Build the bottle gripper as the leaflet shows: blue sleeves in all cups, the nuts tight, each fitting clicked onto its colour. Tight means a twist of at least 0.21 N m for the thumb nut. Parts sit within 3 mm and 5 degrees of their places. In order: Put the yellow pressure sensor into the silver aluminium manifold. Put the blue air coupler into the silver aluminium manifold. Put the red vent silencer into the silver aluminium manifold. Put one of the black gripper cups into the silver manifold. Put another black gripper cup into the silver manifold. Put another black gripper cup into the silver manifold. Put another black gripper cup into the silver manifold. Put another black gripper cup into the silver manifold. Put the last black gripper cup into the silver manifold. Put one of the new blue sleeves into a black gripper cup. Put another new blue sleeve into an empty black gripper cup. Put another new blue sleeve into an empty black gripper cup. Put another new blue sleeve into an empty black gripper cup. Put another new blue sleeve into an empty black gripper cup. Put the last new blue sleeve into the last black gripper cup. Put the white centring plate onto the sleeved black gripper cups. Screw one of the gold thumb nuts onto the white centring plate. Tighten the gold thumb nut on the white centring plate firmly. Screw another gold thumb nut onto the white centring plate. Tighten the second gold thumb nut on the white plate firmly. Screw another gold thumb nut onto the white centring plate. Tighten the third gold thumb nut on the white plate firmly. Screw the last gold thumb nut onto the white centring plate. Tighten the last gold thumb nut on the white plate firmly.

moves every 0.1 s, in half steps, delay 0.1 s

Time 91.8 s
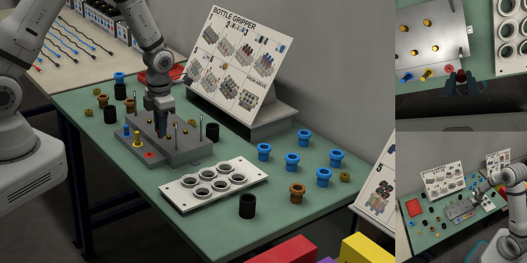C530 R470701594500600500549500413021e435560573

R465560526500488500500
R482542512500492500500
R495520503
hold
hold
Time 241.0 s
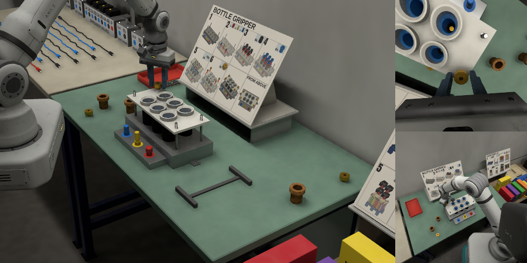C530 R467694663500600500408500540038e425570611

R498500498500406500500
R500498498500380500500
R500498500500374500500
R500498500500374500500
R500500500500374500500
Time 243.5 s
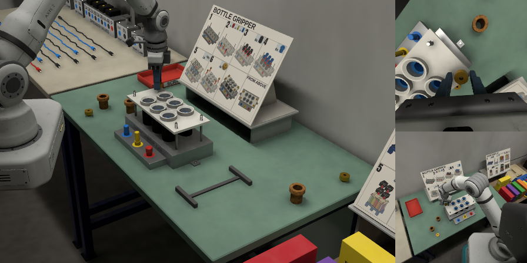C530 R467694663500600500482500598038e425570610

R500498500502424500500
R500500500500468500500
hold
R500500500500500500500
hold
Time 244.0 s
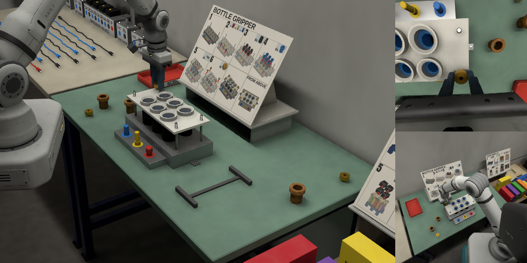C530 R467694663500600500441500580029e425570610

R500500500500508500500
R500500500500550500500
R500500500500596500500
R500500500500620500500
R500500500500626500500
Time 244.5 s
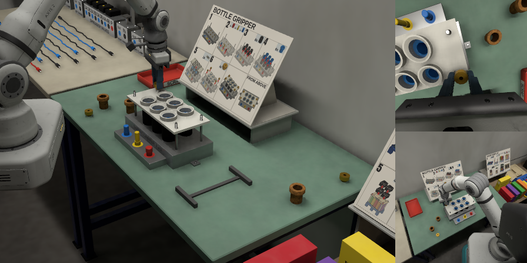C530 R467694663500600500480500598029e425570610

R500500500500626500500
R500500500500626500500
R500500498500626500500
R500500498500626500500
R500500498500626500500
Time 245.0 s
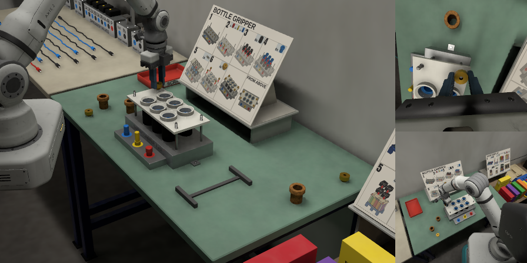C530 R467694663500600500579500562029e425570610

R500500498500628500500
R500500498500628500500
R498500498500626500500
R498500498500626500500
R498500498500626500500
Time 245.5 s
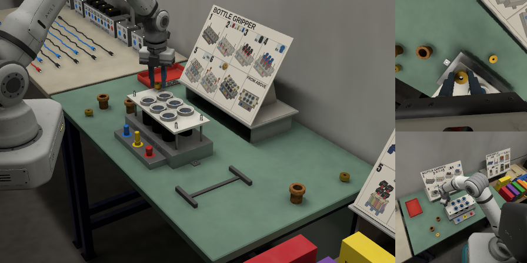C530 R468694663500600500590500457029e425570610

R498500498500626500500
R498500498500626500500
R498500498500626500500
R496500499500628500500
R496500499500628500500
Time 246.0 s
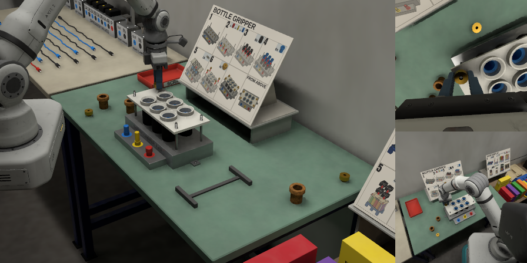C530 R468694663500600500503500400029e425570610

R496500499500626500500
R496500501500626500500
R496500501500626500500
R496500501500626500500
R496500501500626500500
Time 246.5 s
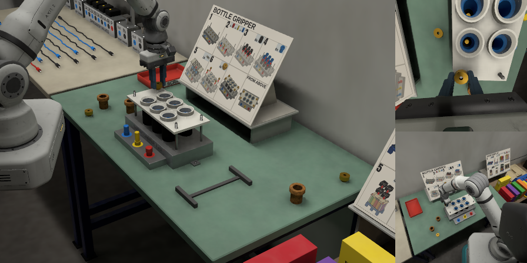C530 R468694663500600500412500453029e425570610

R498500500500626500500
R498500500500618500500
R498500500500578500500
hold
R498500500500506500500
